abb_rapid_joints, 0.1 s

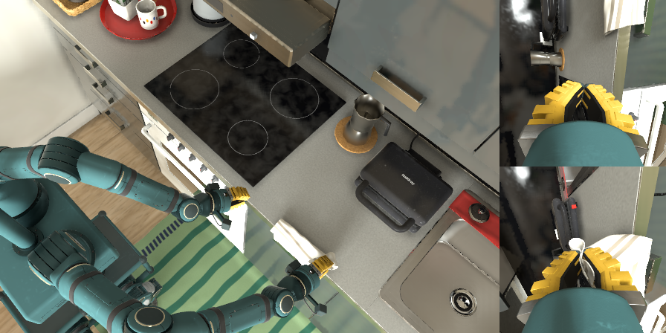R joints -95 -43 -130 85 68 15 136, 563 -671 1011, 92 -12 -37, -38 -5 -92, 0. L joints -64 70 -16 82 69 -30 47, 549 -361 993, 84 -33 -44, -42 12 -90, 0. Torso joints 99. Camera 170 -710 2226, 34 30 -89, 71 -71 3
T_ROB_R: MoveAbsJ [-95.2,-43.5,-130.1,84.5,67.6,14.7,136.2], vmax, fine, tool0;
T_ROB_R: g_MoveTo 0.4;
T_ROB_L: MoveAbsJ [-64.4,69.9,-16.3,82.4,68.6,-30.2,47.5], vmax, fine, tool0;
T_ROB_L: g_MoveTo 0.0;
Set_torso [98.5];

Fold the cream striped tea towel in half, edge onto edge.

T_ROB_R: MoveAbsJ [-95.2,-43.6,-130.1,84.5,67.2,14.6,136.6], vmax, fine, tool0;
T_ROB_R: g_MoveTo 0.0;
T_ROB_L: MoveAbsJ [-64.5,70.0,-16.4,82.2,69.5,-30.1,46.5], vmax, fine, tool0;
Set_torso [97.6];
